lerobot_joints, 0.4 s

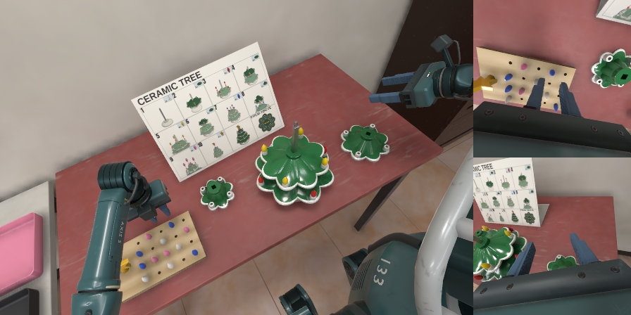R joints 119 87 -96 132 -98 53 29, 453 -266 1024, 77 35 -53, 41 -91 0, 65. L joints 106 63 -98 87 -83 97 24, 484 392 906, 0 0 -100, -1 -100 0, 28. Torso joints 258. Base. Camera 128 231 1518, 56 -13 -82, -43 -89 -15
{"right_j1.pos": 119.0, "right_j2.pos": 86.6, "right_j3.pos": -96.4, "right_j4.pos": 132.1, "right_j5.pos": -98.4, "right_j6.pos": 52.6, "right_j7.pos": 29.3, "right_grip.pos": 59, "left_j1.pos": 106.3, "left_j2.pos": 62.7, "left_j3.pos": -98.1, "left_j4.pos": 86.8, "left_j5.pos": -82.8, "left_j6.pos": 96.6, "left_j7.pos": 23.6, "left_grip.pos": 25, "t1.pos": 258.4, "forward.pos": 0.0, "left.pos": 0.0, "turn_left.pos": 0.0}

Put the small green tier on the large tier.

{"right_j1.pos": 108.8, "right_j2.pos": 96.1, "right_j3.pos": -102.6, "right_j4.pos": 136.1, "right_j5.pos": -102.1, "right_j6.pos": 39.3, "right_j7.pos": 18.2, "right_grip.pos": 59, "left_j1.pos": 106.3, "left_j2.pos": 62.7, "left_j3.pos": -98.1, "left_j4.pos": 86.8, "left_j5.pos": -82.8, "left_j6.pos": 96.6, "left_j7.pos": 23.6, "left_grip.pos": 25, "t1.pos": 258.5, "forward.pos": 0.0, "left.pos": 0.0, "turn_left.pos": 0.0}
